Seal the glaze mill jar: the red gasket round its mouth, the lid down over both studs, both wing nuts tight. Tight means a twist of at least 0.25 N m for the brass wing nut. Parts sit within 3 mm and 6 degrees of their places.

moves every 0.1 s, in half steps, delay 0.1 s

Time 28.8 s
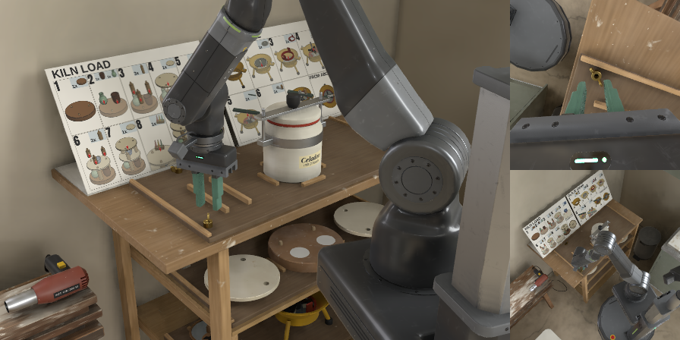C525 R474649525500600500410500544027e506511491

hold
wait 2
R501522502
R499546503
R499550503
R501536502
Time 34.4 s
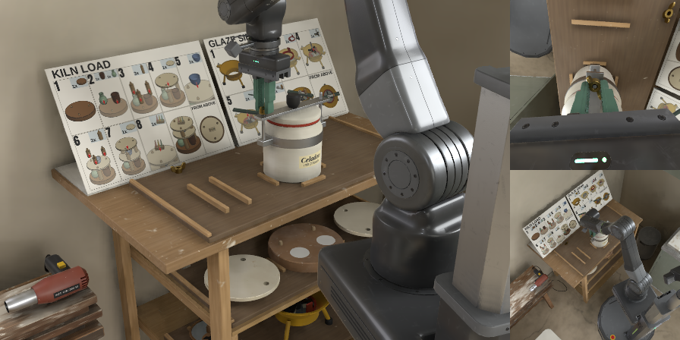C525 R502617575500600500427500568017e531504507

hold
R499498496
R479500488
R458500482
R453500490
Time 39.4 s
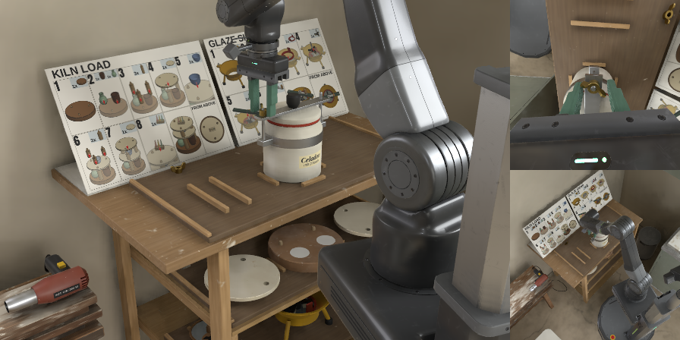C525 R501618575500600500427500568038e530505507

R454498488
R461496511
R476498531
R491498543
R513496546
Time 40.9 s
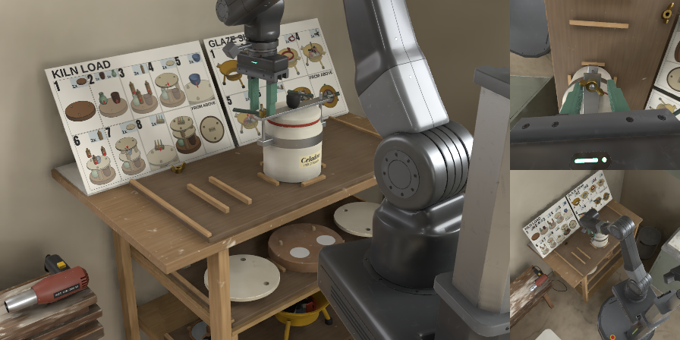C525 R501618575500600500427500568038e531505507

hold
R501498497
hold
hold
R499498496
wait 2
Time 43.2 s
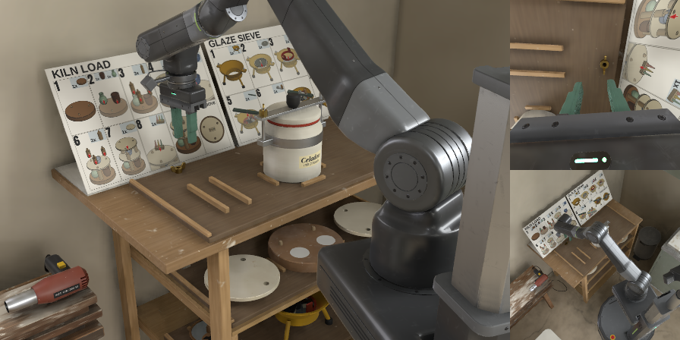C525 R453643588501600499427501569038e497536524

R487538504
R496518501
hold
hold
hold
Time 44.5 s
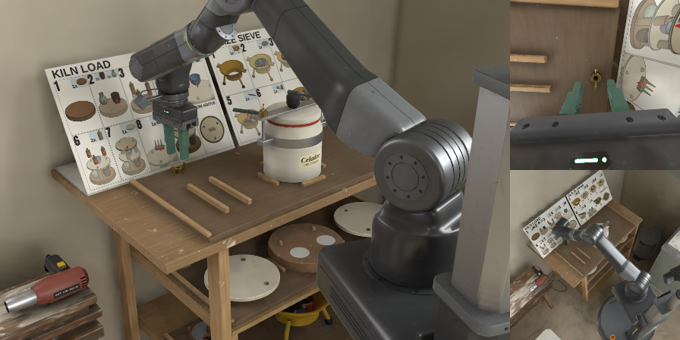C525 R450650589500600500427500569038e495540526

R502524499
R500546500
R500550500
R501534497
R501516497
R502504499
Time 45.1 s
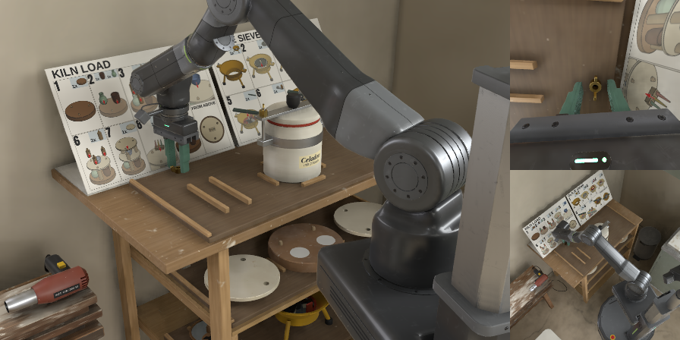C525 R450660589500600500427500569038e493546528

hold
R504498499500500500462
hold
hold
hold
hold
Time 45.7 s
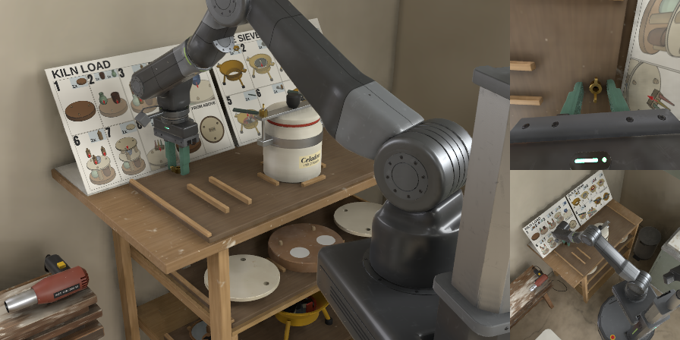C525 R450660589500600500427500568018e493546528

hold
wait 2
R502480499
R504458499
R521428501502498499500
R544408507500492500500
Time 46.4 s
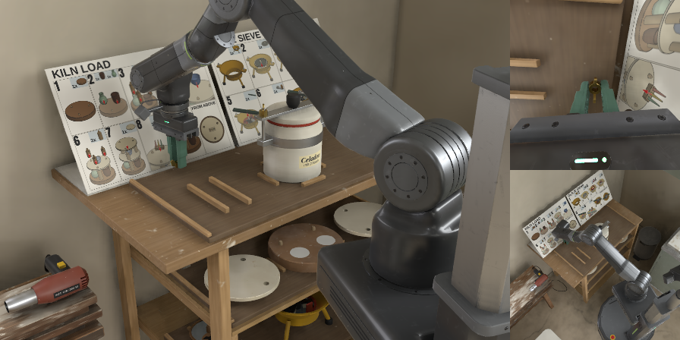C525 R451652589500600500427500568018e495541526

R563394511500484500500
R571394512500476500500
R582400511500470500500
R592410512499466498500
R604422515499464498500
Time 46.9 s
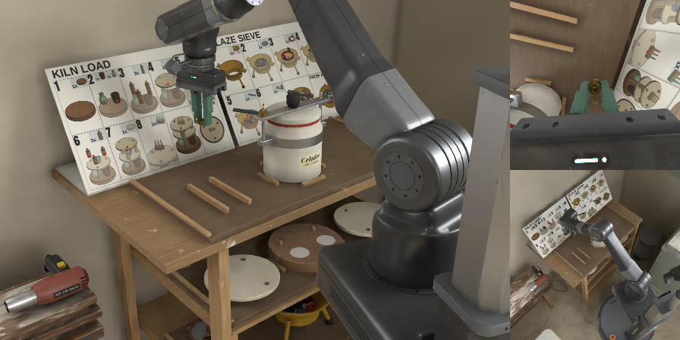C525 R471626593500600500413500550018e512523522

R611434516499464498500
R616448519500466500500
R620460520500466500500
R624466520500466500500
R626470520499466498500
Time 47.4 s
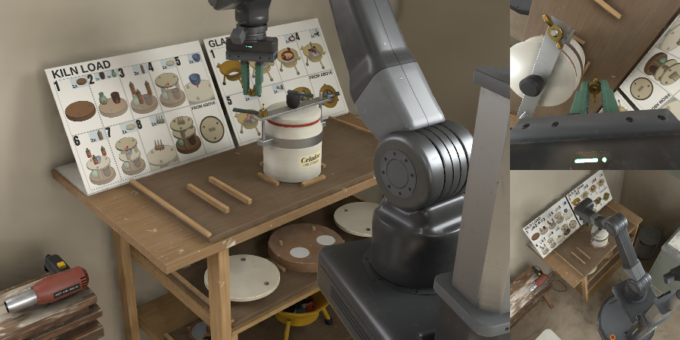C525 R502613598499600500402499519018e529512520

R626474520499468498500
R622480519499470498500
R611490516500480500500
R594498516502490499500
R567506512
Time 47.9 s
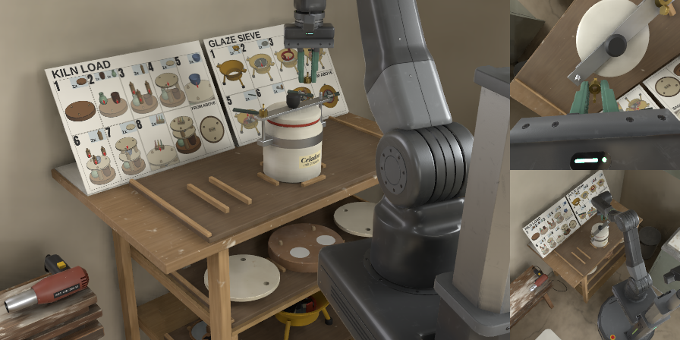C525 R532609603499600500400499498018e543509521

R544508507499498498500
R521506501
hold
hold
hold
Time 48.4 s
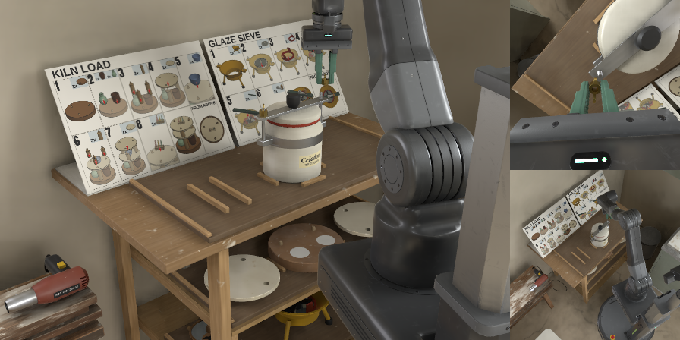C525 R538610604500600500400500497018e545509522

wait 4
R490512489
R484522482
R487524485
R496522493
R499520498
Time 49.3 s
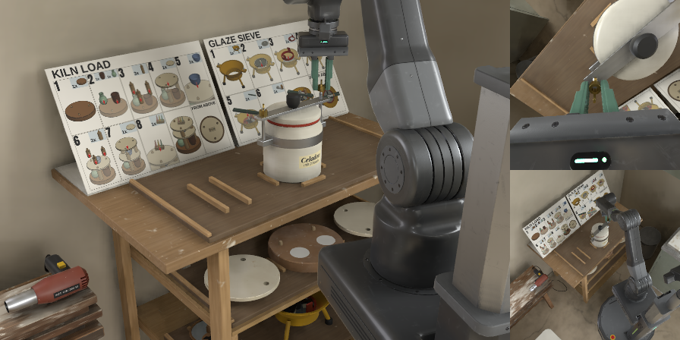C525 R535615602500600500400500497018e543510522

R499516498501506502500
R499508498500528500500
R499502498500550500500
R499502498500562500500
R499504498500560500500
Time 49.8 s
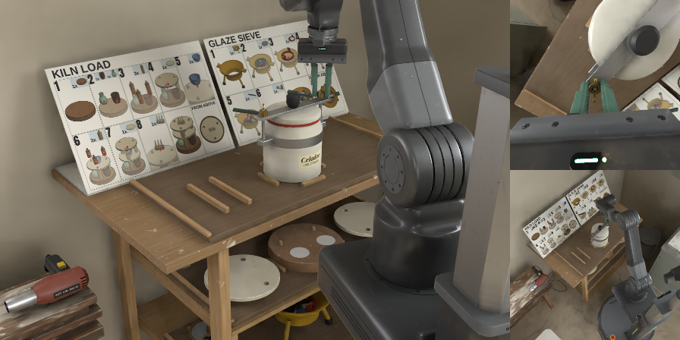C525 R536617602500600500402500521018e543511523

R499504498500538500500
R499504498500516500500
hold
hold
R499504498500500500520
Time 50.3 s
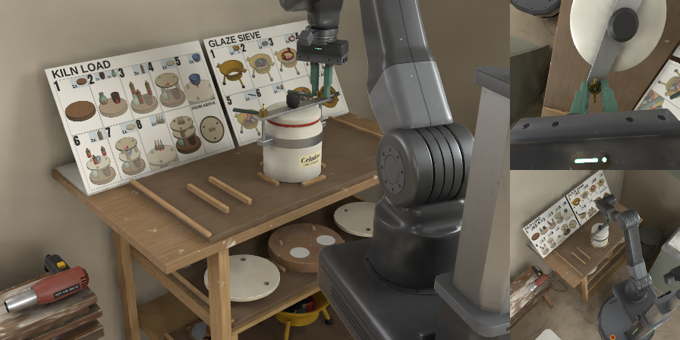C525 R536617602500600500410500544018e543511524

hold
hold
hold
hold
hold
R504498499
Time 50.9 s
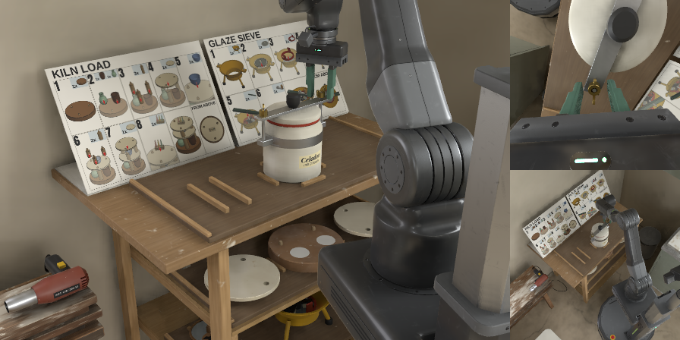C525 R535618602500600500410500544038e543511524

R518498511
R535500522
R545498515
R544496498
R534496476
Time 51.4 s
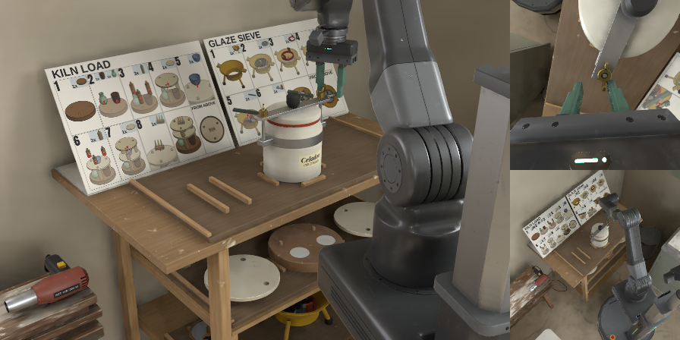C525 R543618605500600500410500544038e547511526

R522498459
R502498449
R483496449
R465498459
R458498476
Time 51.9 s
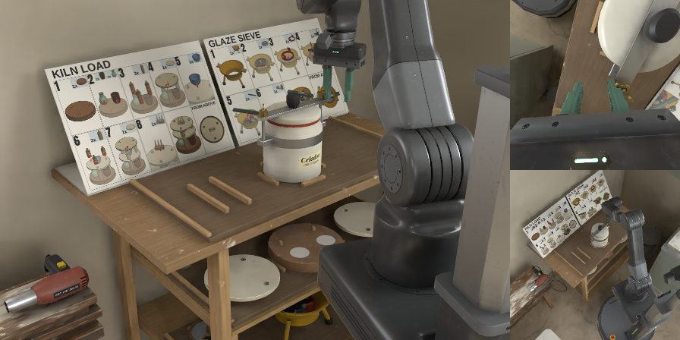C525 R543618594500600500410500544037e547506518

R458500499
R464502518
R478502535
R497500547
R518498549
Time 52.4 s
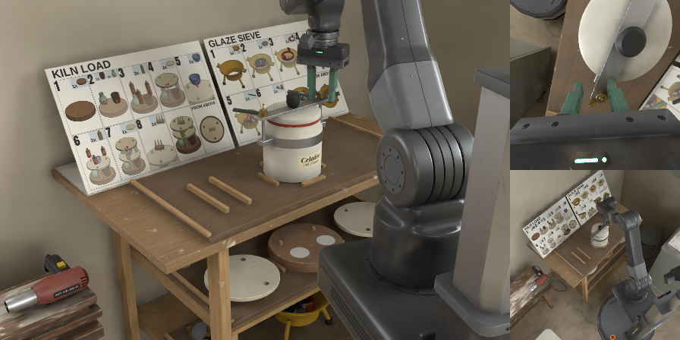C525 R536618600500600499410501544037e543510523

R534498539
R544500517
R543500496
R534498474
R522498459
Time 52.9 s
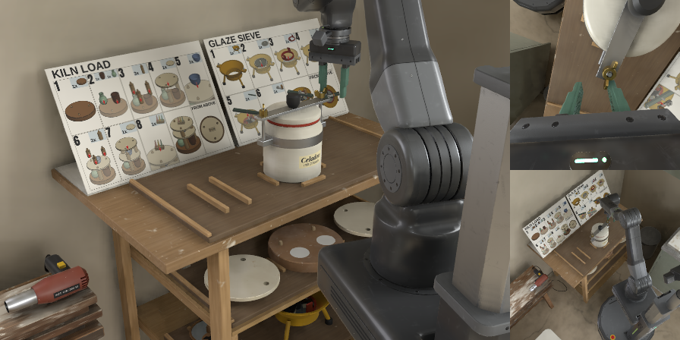C525 R545618603500600500410500544038e547511525

R503498451
R486498450
R467500458
R458498474
R458498499
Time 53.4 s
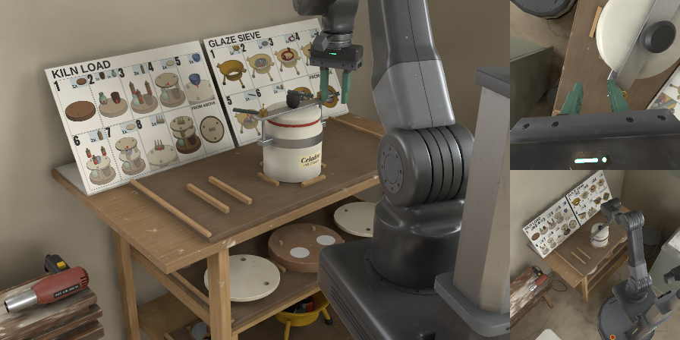C525 R540618593500600500410500544037e546506518

R464498520
R478498537
R496498546
R517498547
R532498540
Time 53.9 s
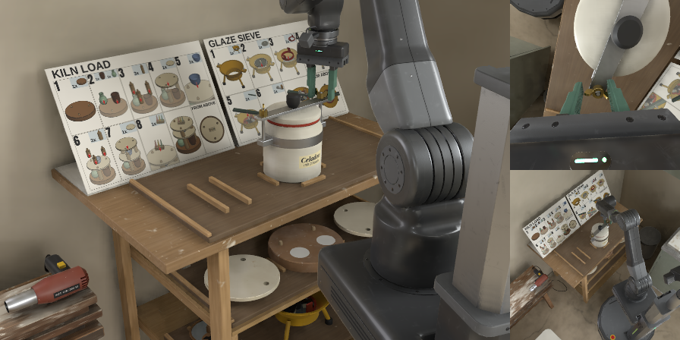C525 R537618603500600499410501543038e544511524

R542500520
R545498496
R536496474
R522496459
R503496451
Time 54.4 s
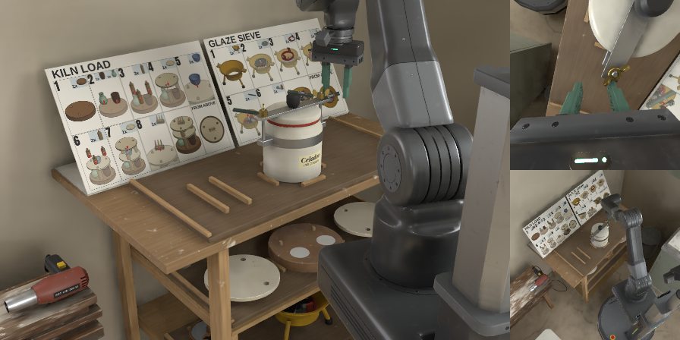C525 R546618601500600500410500544038e548509523

R485498448
R467500458
R456500474
R456500500
R464500520
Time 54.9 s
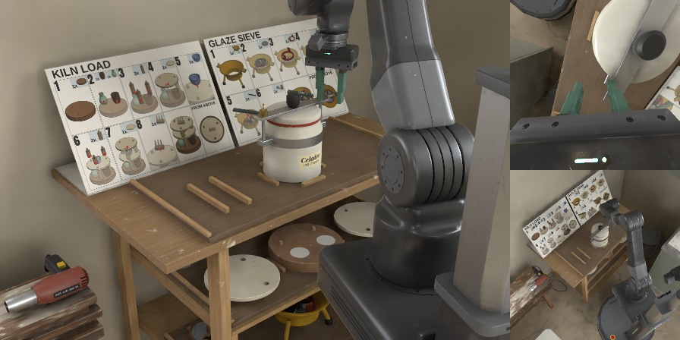C525 R538618594500600500410500544037e545507518

R482500535
R499500542
R508498531
R504498513
hold
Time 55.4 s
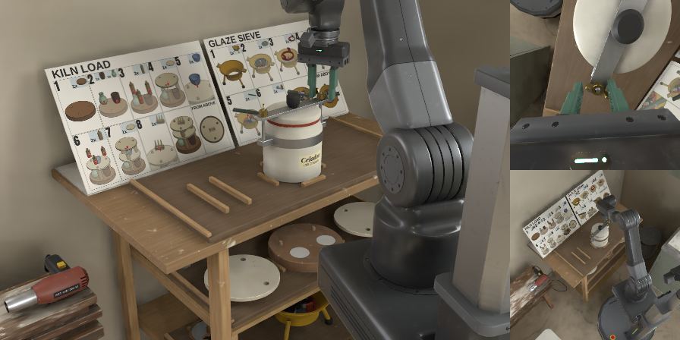C525 R536618602500600499410500544038e544510523

hold
R515498514
R530496528
R543498522
R544500500
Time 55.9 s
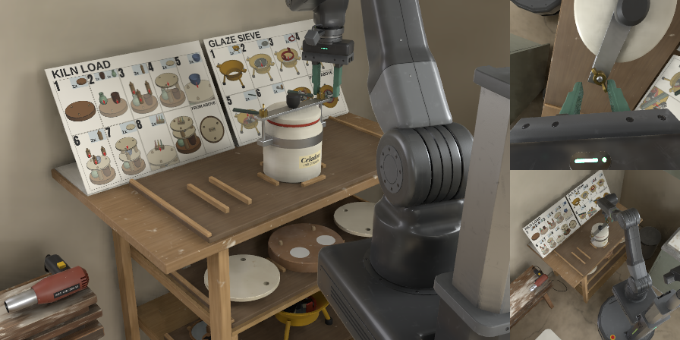C525 R541618606500600499410500543038e546512526

R536498476
R522498459
R502498449
R481498447
R465500459
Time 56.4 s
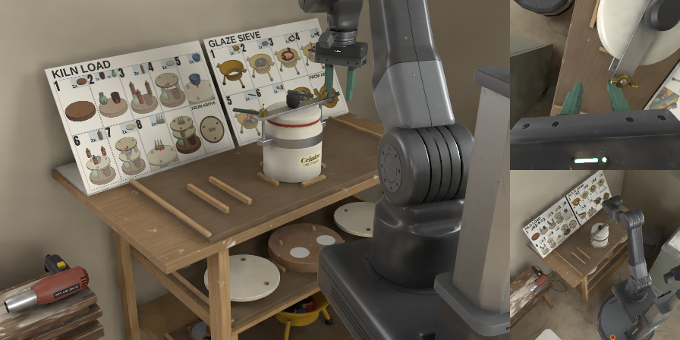C525 R545618597500600500410500544038e548507520

R458500474
R458500499
R464500520
R478500537
R493500544
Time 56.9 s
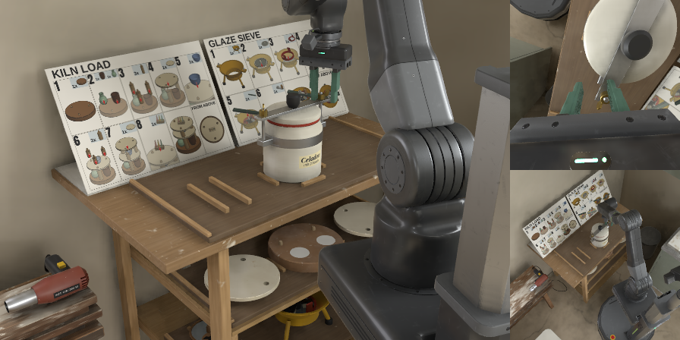C525 R536618598500600500410501544037e544509521

R498498532
R496498514
hold
R497498499
R497498499500500500462
hold
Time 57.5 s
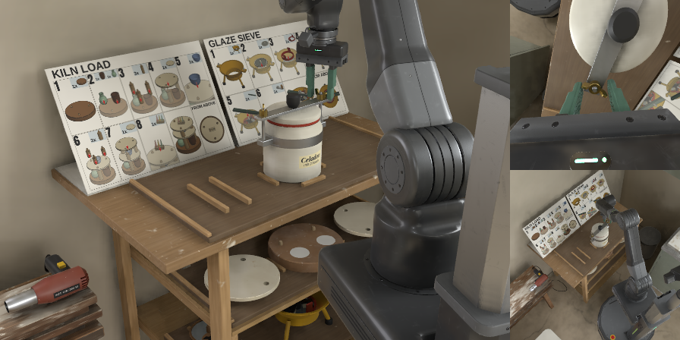C525 R535618602500600499410501544038e543511524

hold
R498498501503500501500
hold
hold
R501500496500504500500
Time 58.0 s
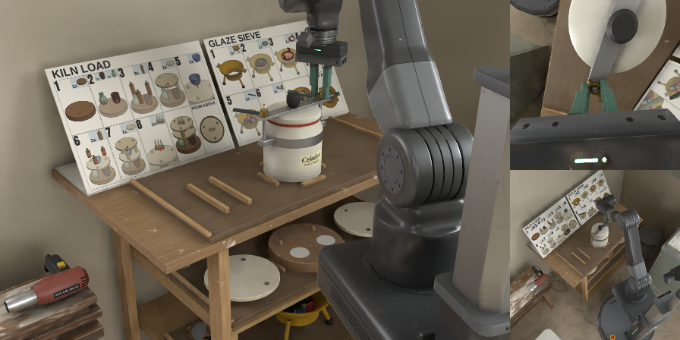C525 R535618602500600500410500543017e543511524

R501500497500530500500
R501500497500560500500
R501500497500574500500
R501500496500576500500
R503500495500578500500
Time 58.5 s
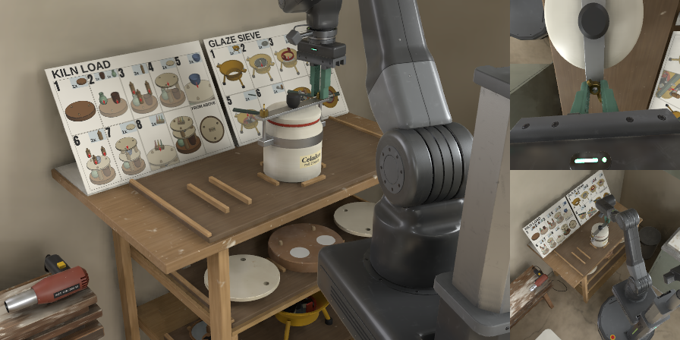C525 R535618602500600500440500580017e543511524

R503500495500574500500
R504500494500548500500
hold
R503500495497508499500
hold
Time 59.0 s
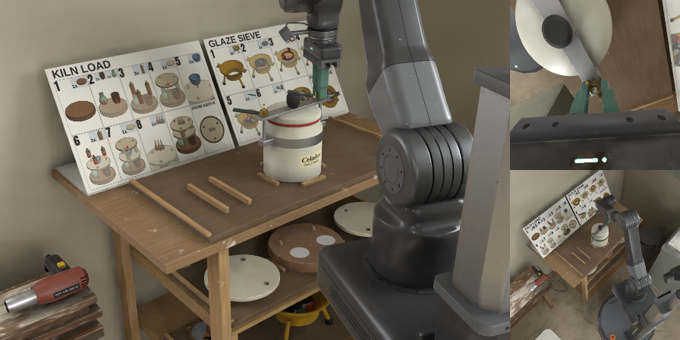C525 R535618603500600501470499595018e543511524

hold
R503500495500516500500
R503500495500524500500
R502500493497520499500
hold
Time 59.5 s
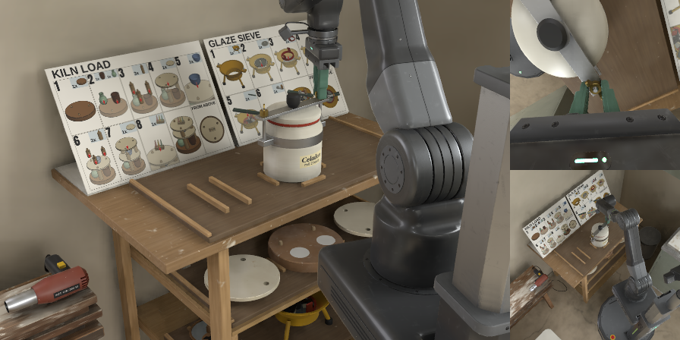C525 R535618603500600501479499598019e543511523

hold
R502500493498506501519
hold
hold
hold
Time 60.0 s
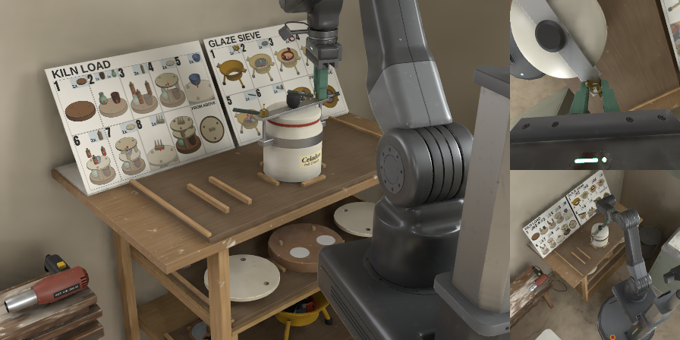C525 R535618602500600500481500598037e543510523

hold
R500498500
R500494500
R499480498
R496460495500496500500
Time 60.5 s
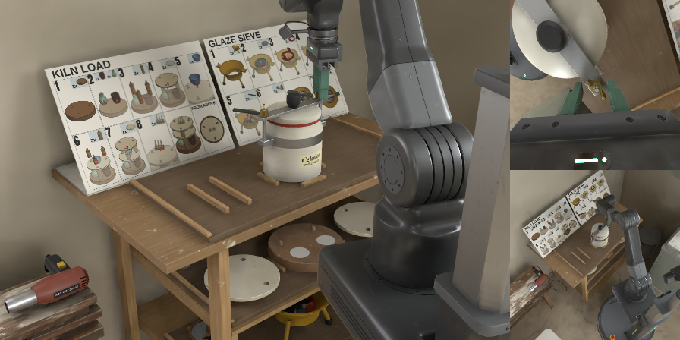C525 R535617602500600500482500598038e543510523

R479438482500484500500
R460428467502466499500
R436444447502438499500
R419472432500414500500
R408502425497404499500
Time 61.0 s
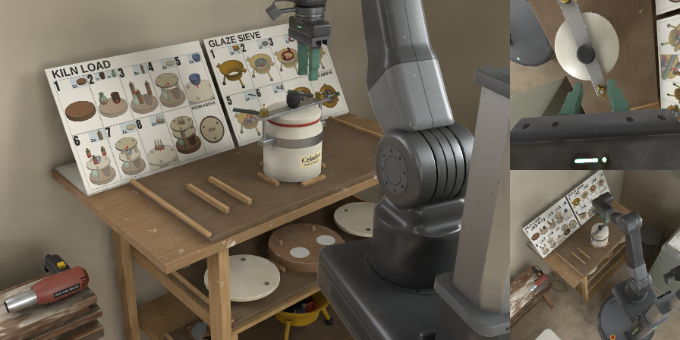C525 R522603592500600501443500582038e541504511

R410520424498406501500
R419528432500424500500
R435528441500450500500
R453528459500476500500
R470524474499492503500
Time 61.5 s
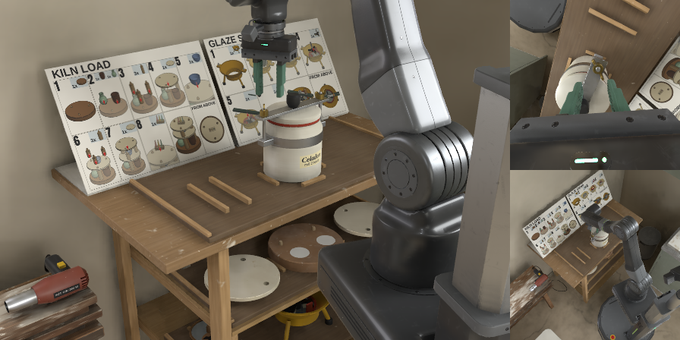C525 R503610576501600500407501536038e534502504

R487512487
R498502494
hold
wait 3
R504498499
hold
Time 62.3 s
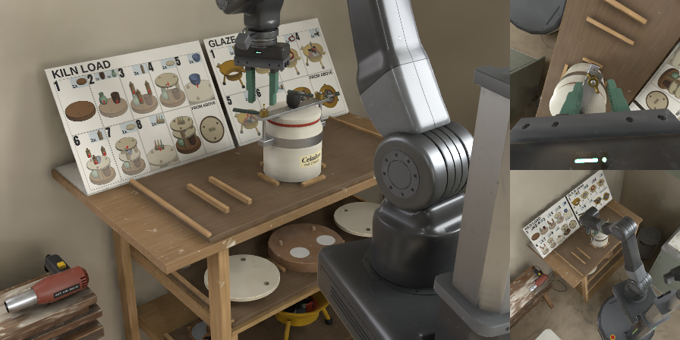C525 R501612574500600500407500536038e533503504

hold
hold
R502512499500510500500
R504526499500518500500
R504530499500514500500
R503524497
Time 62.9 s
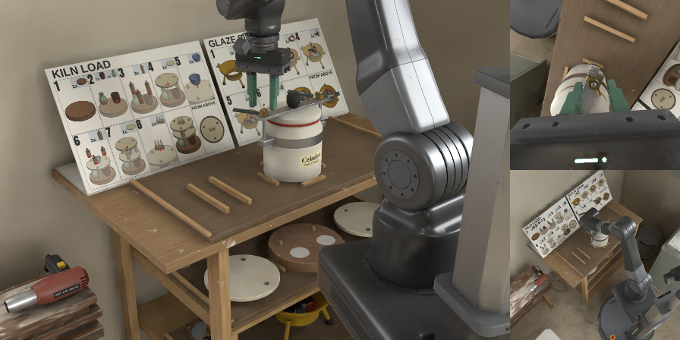C525 R501616575500600500410500544038e532504506

R503514497
hold
hold
R501498497502500499462
hold
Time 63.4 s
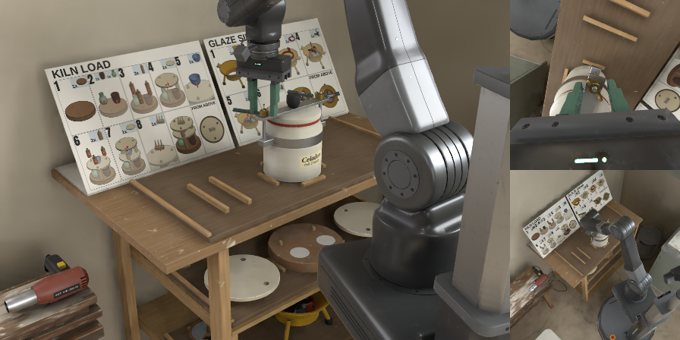C525 R502618574500600500410500544038e531504506

R501498497500500500500
R502498499
hold
hold
R502498499500504500500
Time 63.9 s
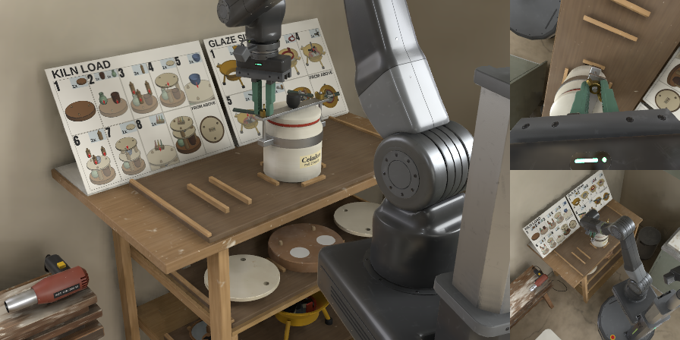C525 R502618574500600500410500544017e531504506

R502498499500524500500
R501500497500546500500
R501500497500558500500
R501500497500560500500
R501500497500560500500
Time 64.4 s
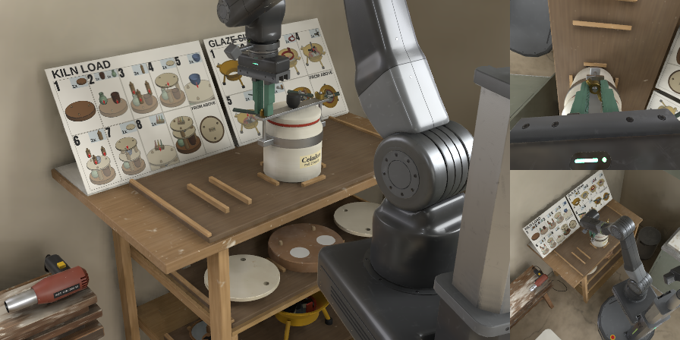C525 R502618574500600500433500574017e531504506

R501498497500556500500
R501498497500536500500
R501498497500516500500
hold
hold
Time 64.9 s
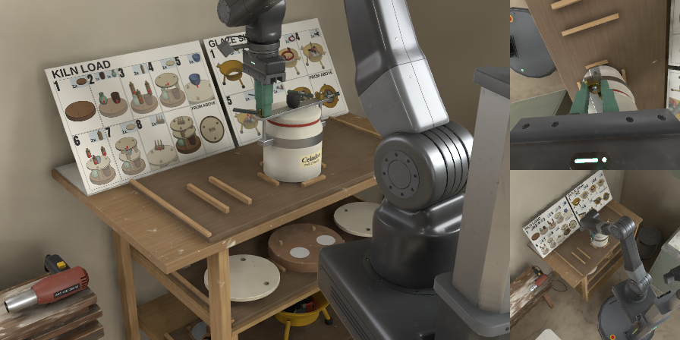C525 R502618574500600500453500588018e531504506

R501498497500504500520
hold
hold
hold
hold
hold
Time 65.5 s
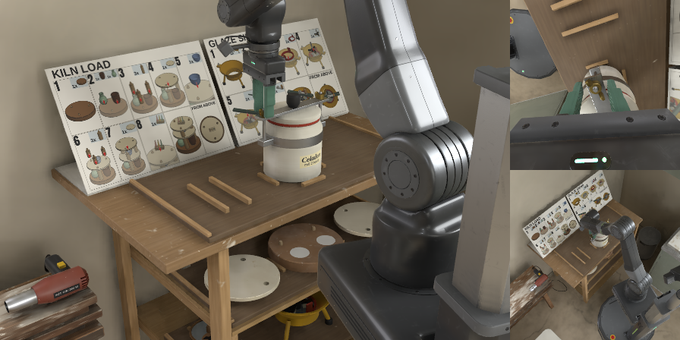C525 R502618574500600500455500589038e531504506

R502496499
R501476497
R501450496500500500522
R505422490
R512404479
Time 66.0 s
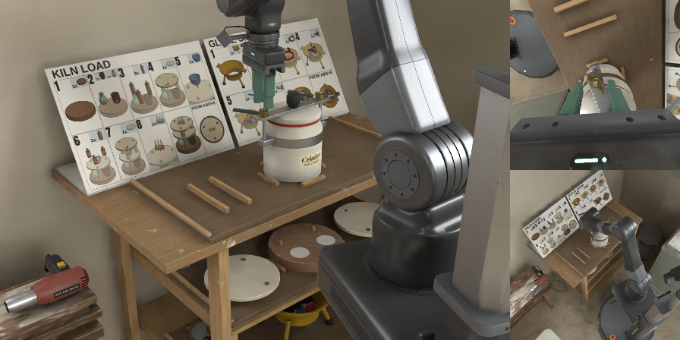C525 R502609574500600500455500589038e534501502

R526404458
R538420435
R540442428
R535460434
R528476451
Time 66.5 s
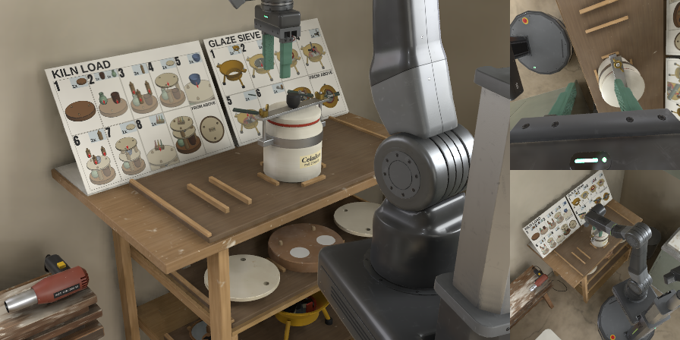C525 R510590559500600500455500589060e547493483

R520484466
R509492482
hold
R500500500
hold
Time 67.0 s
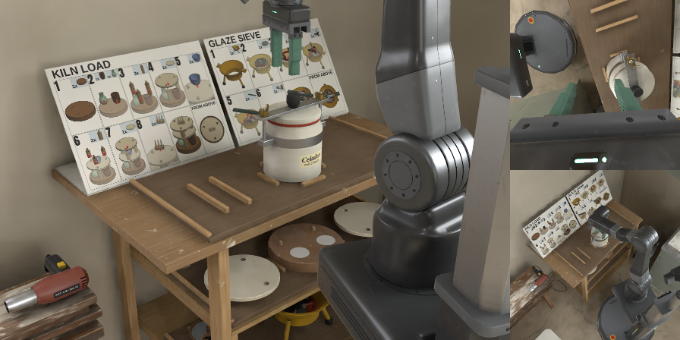C525 R512588554500600500455500589060e551492479

hold
R502498499
hold
hold
hold
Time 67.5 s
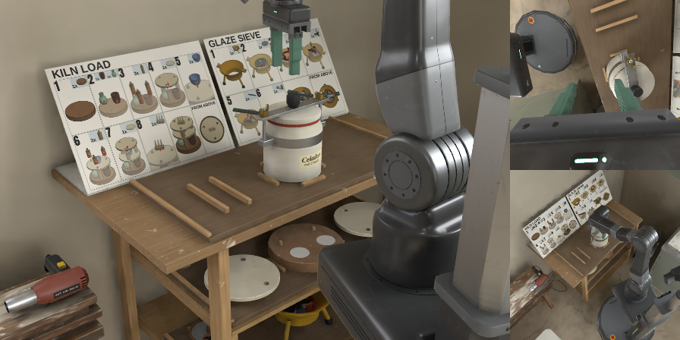C525 R512588554500600500455500589060e551492479

hold
hold
hold
hold
hold
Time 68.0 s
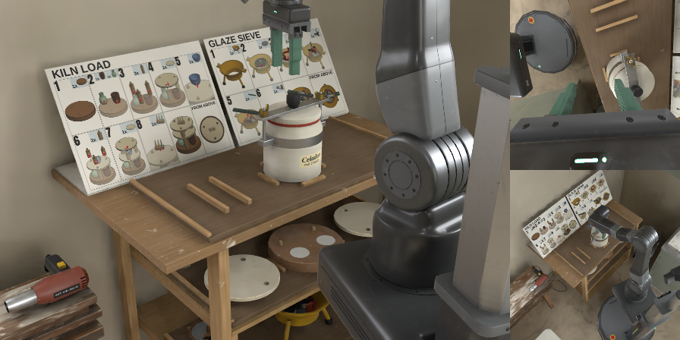C525 R512588554500600500455500589060e551492479

done
